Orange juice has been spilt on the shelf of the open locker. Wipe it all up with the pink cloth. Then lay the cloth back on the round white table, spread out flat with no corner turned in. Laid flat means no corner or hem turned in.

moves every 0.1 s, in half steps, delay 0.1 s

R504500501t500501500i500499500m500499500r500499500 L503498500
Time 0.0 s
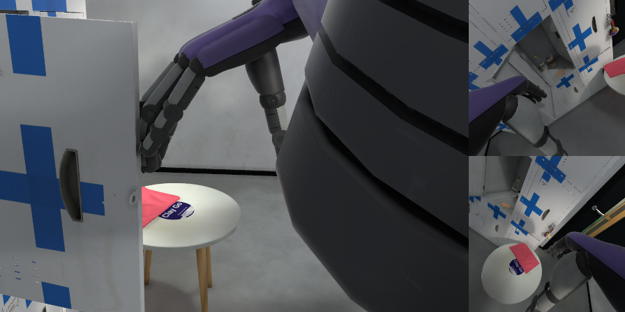C519 R496548559500600500400500495168t526482716i537682718m507683719r478684713l451681680e647460602 L497547392500600500600500505168t526518716i537318718m507317719r478316713l451319680e523498277

R487518500499490502500t500504501i500498501r500496500l500497502 L503498500
R461552496500476503500t500517504i500490503m500493500r500492500l500494503
R446582496499468502500t500506501i500493501m500495500r500495500l500497501
R443590496497466503500t500502500m500495500r500496500l500499500
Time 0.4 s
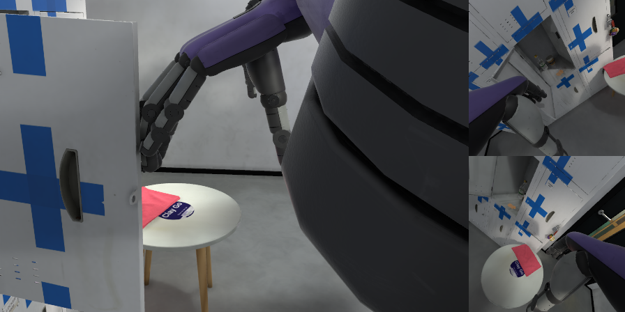C519 R489558558500600499402500480155t526494719i537673721m507677719r478677713l451675683e638471607 L497547392500600500600500505168t526518716i537318718m507317719r478316713l451319680e523498276

R446578496498470506500t500499499i500500499m500495500r500495500l500497502
R451570495499474507500t500503499i500498499m500495500r500495500l500495503
R459568496499476507500i500497500m500495500r500495500l501497502
R463562497499478507500t500504500i500496500m500495500r500495500
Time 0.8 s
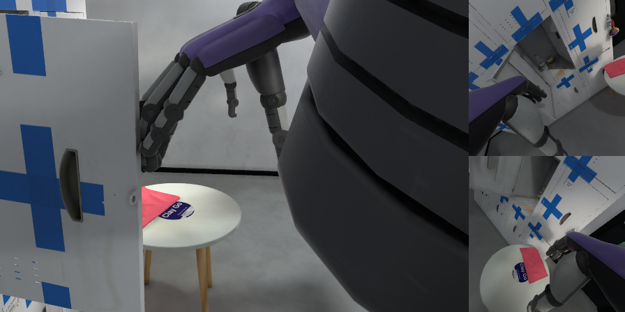C519 R477574556500600498409499458151t526494718i537671720m507672719r478671713l451672685e624496613 L497547392500600500600500505168t526518716i537318718m507317719r478316713l451319680e523498276

R466554500499480507500t500504500i500495500m500495500r500496500l500498501
R466552500499480507500t500506500m500495500r500495500l500495502
R460558498499478507500t500505500i500496500m500495500r500495500
R457562495500478506500t500504500i500496500m500495500r500496500l500498501
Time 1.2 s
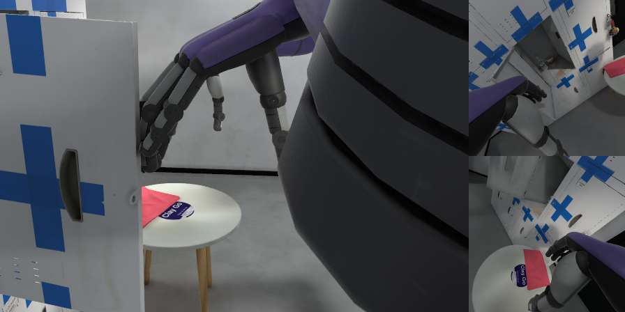C519 R468586556497600496418495443138t526501718i537665720m507665719r478664713l452667687e613521612 L497547392500600500600500505168t526518716i537318718m507317719r478316713l451319680e523498276

R454566495500476503500t500505500i500496500m500495500r500495500l500495502
R450570494500472503500t500505500i500496500m500495500r500495500
R444578492503470503500t500505500i500496500m500495500r500495500l500494503
R442582491506470502500t500504500i500496500m500495500r500496500
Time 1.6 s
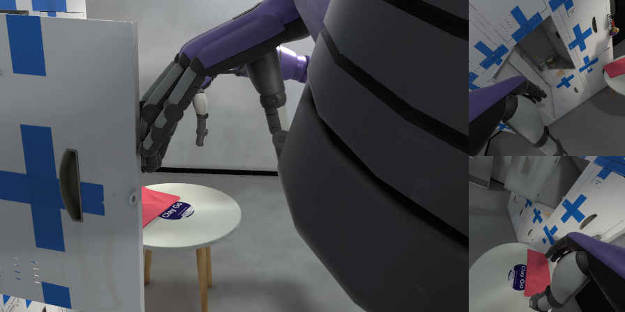C519 R457602555498600494433494426126t526506718i537659720m507658719r478658713l452662689e596547603 L497547392500600500600500505168t526518716i537318718m507317719r478316713l451319680e523498276

R440580491506470502500t500505500i500496500m500495500r500495500l500495502
R438578492507470501500i500496500m500496500
R438580492510470501500t500505500i500496500m500495500r500496500l500497500
R438580489512470502500t500503500i500496500
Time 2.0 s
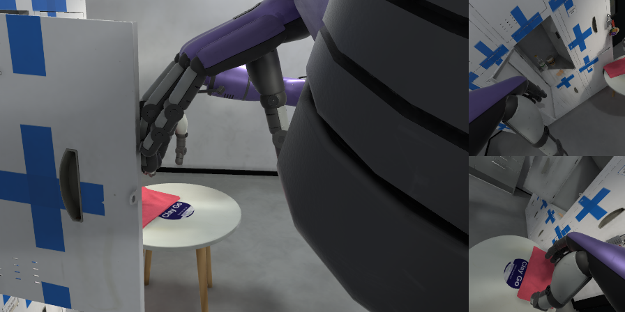C519 R444620553501600495454496411115t526512718i537654720m507652719r478653713l452655691e573559587 L497547392500600500600500505168t526518716i537318718m507317719r478316713l451319680e523498277

R447568492512474502500t500501500i500501500m499500500
R470536495510488503500t500506500i500497500m500499500
Rt500501500i500501500m500499500
Rt500499500i500497500m500499500
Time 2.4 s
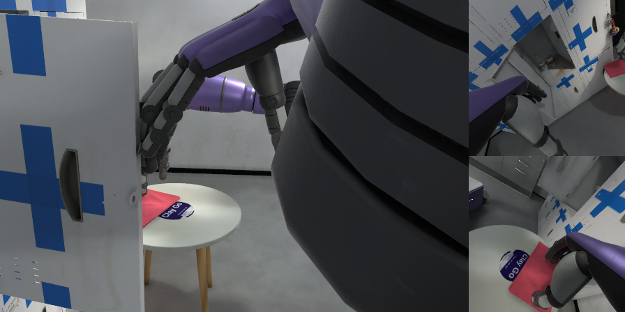C519 R437630552502600498466499406109t526516718i536652720m507650719r478652713l452654691e559561577 L497547392500600500600500505168t526518716i537318718m507317719r478316713l451319680e523498277

R503494503505502504500
hold
hold
hold
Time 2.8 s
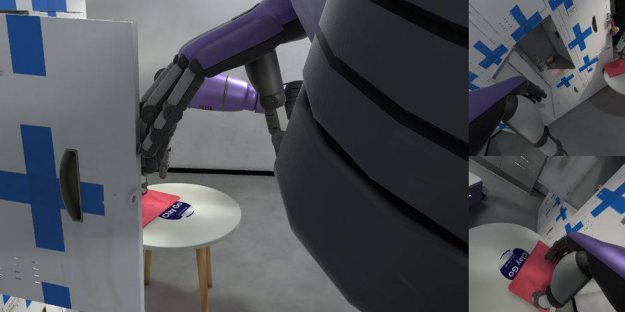C519 R437630552501600500465500406110t526514718i536650720m507650719r478652713l452654691e561561578 L497547392500600500600500505168t526518716i537318718m507317719r478316713l451319680e523498277

hold
R503496500
R503494500
hold
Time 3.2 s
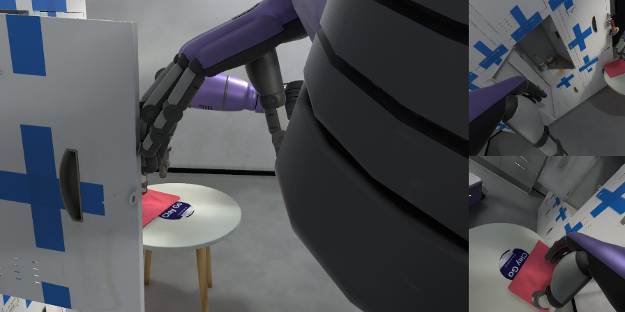C519 R437629552500600500465500406110t526514718i536650720m507650719r478652713l452654691e561561578 L497547392500600500600500505168t526518716i537318718m507317719r478316713l451319680e523498277

hold
hold
R495524490
R487548484
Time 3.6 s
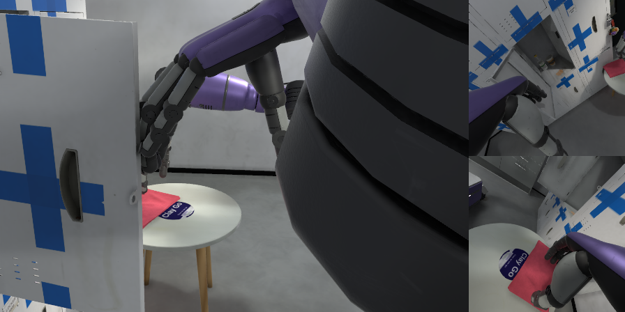C519 R436630552500600500465500406110t526514718i536650720m507650719r478652713l452654691e561561577 L497547392500600500600500505168t526518716i537318718m507317719r478316713l451319680e523498277

R486560483
R490548487e470512467
R496530492
R500518497t500504500i500496500m500496500r500496500l500495500
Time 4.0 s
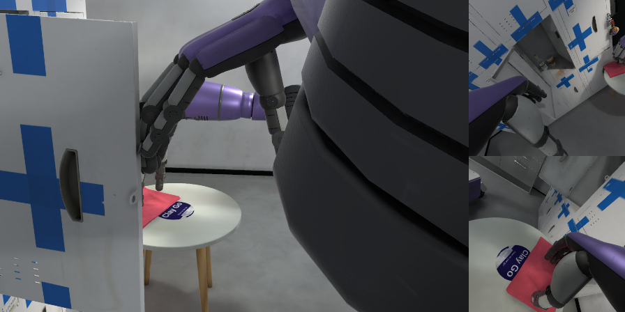C519 R434641549501600500465500406110t526514718i536650720m507650719r478652713l452654691e557564573 L497547392500600500600500505168t526518716i537318718m507317719r478316713l451319680e523498277

R503512500t500505500m500495500r500495500l500494500
R503508500t500505500i500496500m500495500r500495500
Rt500503500m500499500r500494500l500496500
Rt500510500i500495500m500497500r500494500l500496500
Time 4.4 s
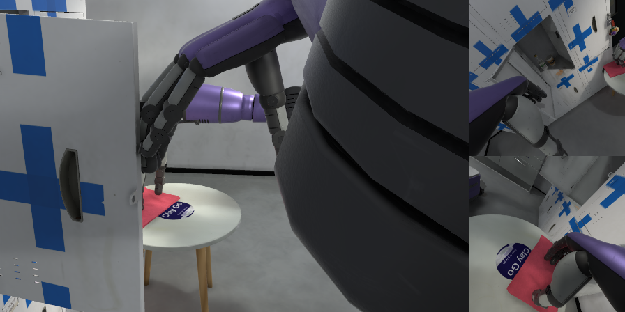C519 R434644549500600500465500406100t526519718i536646720m507645719r478645713l452647691e558565573 L497547392500600500600500505168t526518716i537318718m507317719r478316713l451319680e523498277

Rt501517499i500491499m500495499
Rt501519498i500489499m500493499r500496500l500497500
Rt502528495i500483498m500488498r500494500l500494500
Rt501528494i500481498m500486498r500492500l500492500
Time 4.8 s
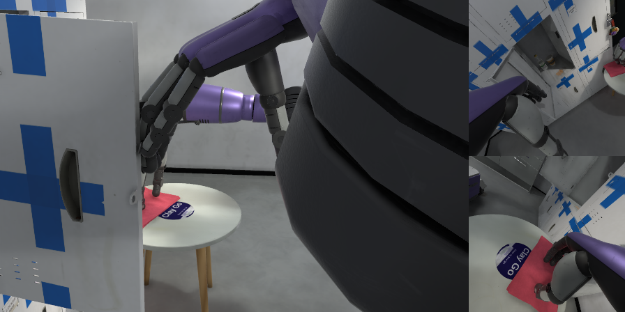C519 R434644549500600500465500406064t528544715i536631718m507636718r479638713l452641691e558565573 L497547392500600500600500505168t526518716i537318718m507317719r478316713l451319680e523498277

Rt501524495i500483498m500487499r500490500l500491500
Rt501515497i500487498m500489499r500489500l500490500
Rt498474507i500509503m500501503r500496500l500497500
hold
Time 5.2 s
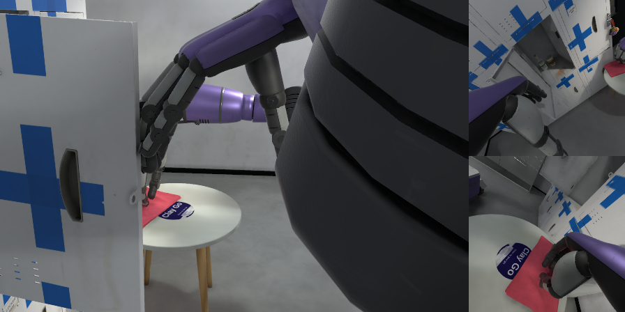C519 R434644549500600500465500406033t528560713i536616717m507623717r479626713l452630691e558565573 L497547392500600500600500505168t526518716i537318718m507317719r478316713l451319680e523498277

hold
Rm500501500
hold
Ri501501500
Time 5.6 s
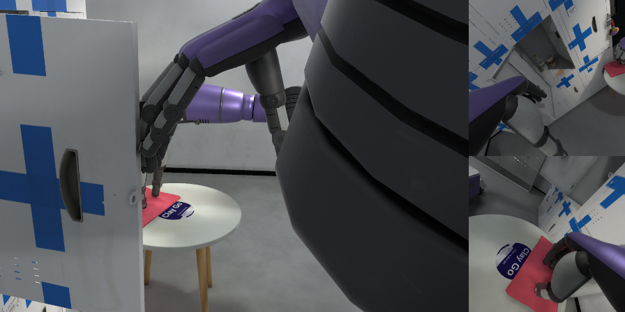C519 R434644549500600500465500406064t526537718i536626720m507627719r478628713l452632691e558565573 L497547392500600500600500505168t526518716i537318718m507317719r478316713l451319680e523498277

Ri501502500
Rt500506500i500495500m500496500r500496500l500495500
Rm500495500r500495500
Rt500509500i500491500m500492500r500492500l500491500
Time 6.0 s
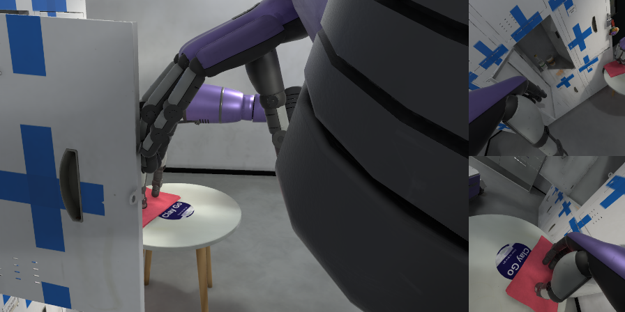C519 R434644549500600500465500406056t526541718i537623720m507623719r479624713l452628691e558565573 L497547392500600500600500505168t526518716i537318718m507317719r478316713l451319680e523498277

Rt500512500i500487500m500488500r500488500l500488500
Rt500512500i500487500m500488500r500488500l500488500
Rt500512500i500486500m500488500r500488500l500488500
Rt500505500i500493500m500495500r500495500l500495500
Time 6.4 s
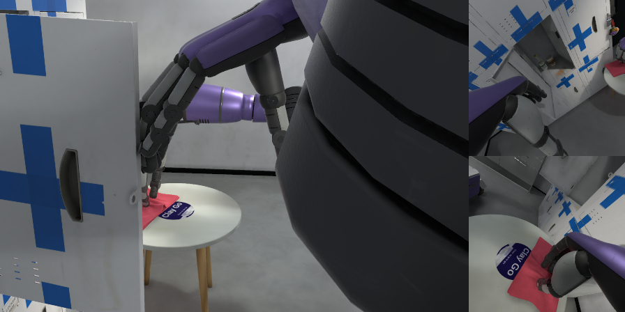C519 R434644549500600500465500406027t527555718i537608720m507609719r478609713l451613691e558565573 L497547392500600500600500505168t526518716i537318718m507317719r478316713l451319680e523498277

Rt500505499i500492499m500494499r500495500l500495500
R502496501t500506499i500493499m500495500r500495500l500495500
Ri500493500m500495500
R501496498t500504500i500495500m500495500r500495500l501495500
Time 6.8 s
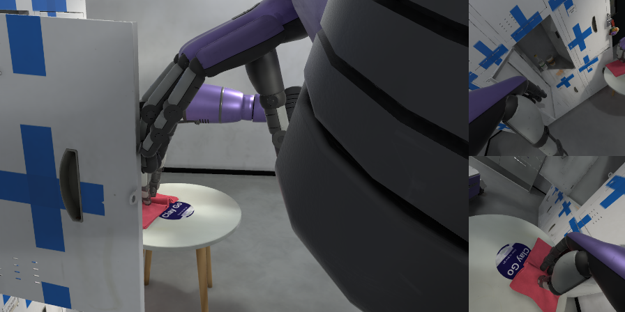C519 R434643549500600500465500406012t527562717i537598720m507602719r478603713l451606691e558565573 L497547392500600500600500505168t526518716i537318718m507317719r478316713l451319680e523498277

R501496498t500503500i500494500m500495500r500495500l501495500
Rt499504500i500494500m500495500r500495500l500495500
R503496500t499504500i500494500m500495500r500495500l500495500
Rt500505500i500493499m500495500r500495500l500495500
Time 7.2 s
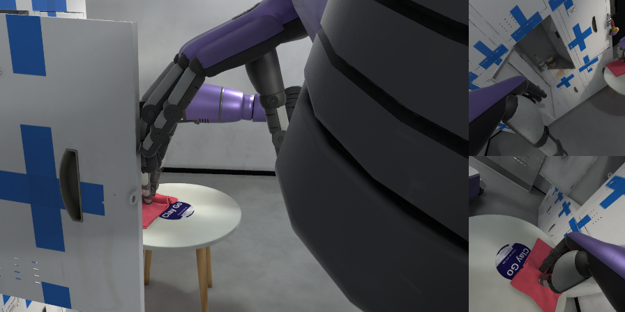C519 R434643549500600500465500406005t526564718i537594721m507596719r478596713l452600691e558565573 L497547392500600500600500505168t526518716i537318718m507317719r478316713l451319680e523498277

Rt501507500m500494500r500495500l500495500
Rt501503499i499496499m500494500r500495500l500495500
Rt501505499i499496499m500499500r500495500l500495500
Rt502519494i499489496m500497497
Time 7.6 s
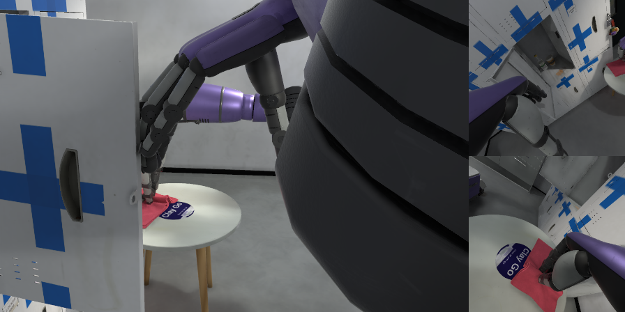C519 R434643549500600500465500406000t525565719i537590720m507590720r478590713l451593691e558565573 L497547392500600500600500505168t526518716i537318718m507317719r478316713l451319680e523498277

Rt504532489i498482493m501494496
Rt505542484i498477491m501491496
hold
R501500498
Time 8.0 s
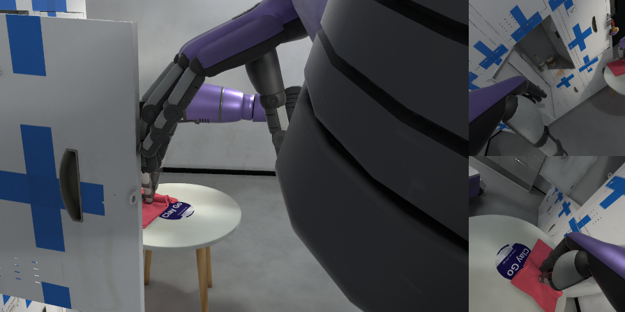C519 R434643549500600500465500406000t526569718i539591721m507589719r478588713l452591691e558565573 L497547392500600500600500505168t526518716i537318718m507317719r478316713l451319680e523498277

Rm501491496
hold
hold
hold
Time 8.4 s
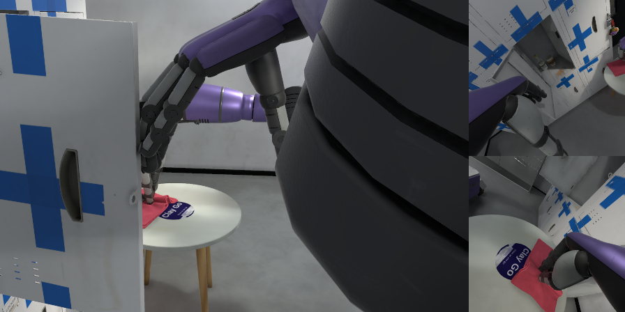C519 R434643549500600500465500406000t526569718i540591721m508589719r478588713l452591691e558565573 L497547392500600500600500505168t526518716i537318718m507317719r478316713l451319680e523498277

R514472502
R526444501
R529424503499504502500
R527420502496506502500
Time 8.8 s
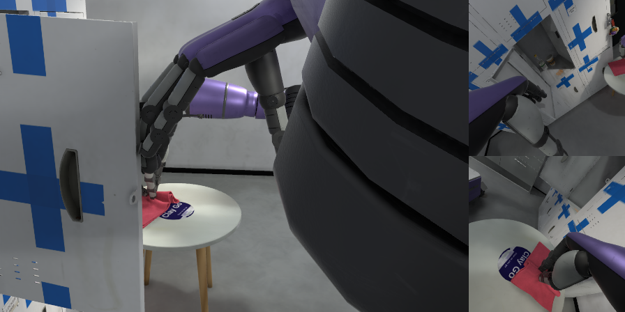C519 R437633549499600501464501407000t526569718i540591721m508589719r478588713l452591691e563563578 L497547392500600500600500505168t526518716i537318718m507317719r478316713l451319680e523498277

R525416505496512502500
R522404505494516500500e521476525
R520394504493518502500
R520396501492520504500
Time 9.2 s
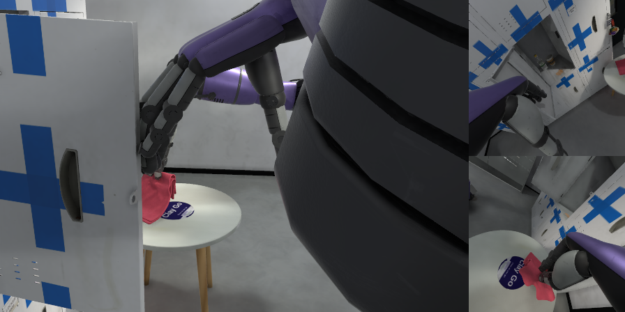C519 R442614549496600500454498411000t526569718i540591721m508589719r478588713l452591691e573557588 L497547392500600500600500505168t526518716i537318718m507317719r478316713l451319680e523498277

R518410489492520504500
R512424473493520502500
R506442450493520502500
R499458431493520505500
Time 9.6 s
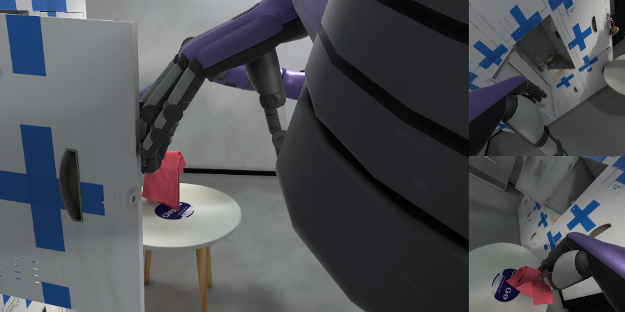C519 R444597543493600497440493420000t526569718i540591721m508589719r478588713l452591691e580553594 L497547392500600500600500505168t526518716i537318718m507317719r478316713l451319680e523498277

R494472414493520505500e489514488
R492480404493520505500e480518483
R489482399494520508500
R490482397494520508500
